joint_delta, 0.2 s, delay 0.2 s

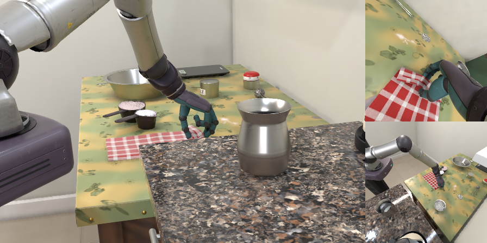R joints 1 70 22 69 -81 47 109, 705 41 23, 0 0 -100, 71 -71 0, 34, tips 15 22 124, 24 71 125, 6 71 125, -10 40 66, -22 39 59. Torso joints 697. Camera -343 -652 483, 77 55 -32, 56 -82 -5

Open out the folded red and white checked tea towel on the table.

R512512503468511497465499t500500500i500500500m500500500r500500500l500500500
